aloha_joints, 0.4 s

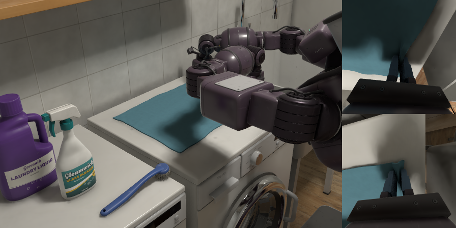R joints 110 52 -72 66 -100 77 -139, 892 -187 868, 21 1 -98, -1 -100 -1, 15. L joints 120 18 -78 82 86 -88 89, 621 -187 865, 1 1 -100, -2 -100 -1, 9. Torso joints 96. Camera -145 1006 1544, 63 -61 -47, -71 -70 -4
[2.090, 0.318, -1.361, 1.434, 1.495, -1.533, 1.550, 0.10, 1.915, 0.907, -1.258, 1.158, -1.741, 1.339, -2.433, 0.16, 0.096]

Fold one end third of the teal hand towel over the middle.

[2.086, 0.325, -1.362, 1.445, 1.486, -1.524, 1.551, 0.05, 1.916, 0.908, -1.263, 1.163, -1.754, 1.334, -2.425, 0.13, 0.095]
